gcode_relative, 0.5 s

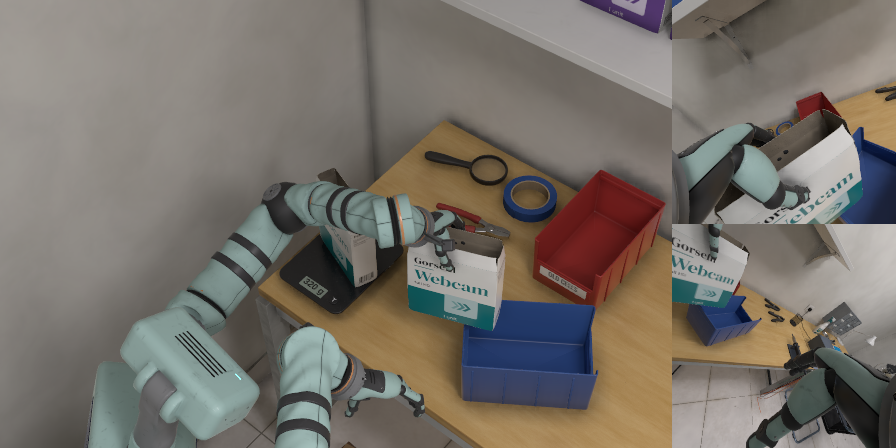R 466 40 331, 0 0 -100, 100 0 0, 81, tips 13 -10 103, 18 89 104, 3 89 105. L 612 334 315, 29 -15 -94, -43 -90 1, 48, tips 13 -11 105, 17 -72 106, 3 -72 105. Camera 445 -734 1674, -2 65 -76, 100 -6 -7

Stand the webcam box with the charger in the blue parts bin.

T1 G91 G1 X-0.1 Y-0.2 Z0.1
T2 G91 G1 X104.1 Y-36.4 Z-1.6 A0.1 B0.2 C7.9 S33.4
T2 M100 (thumb) 1.0 -0.4 -0.4
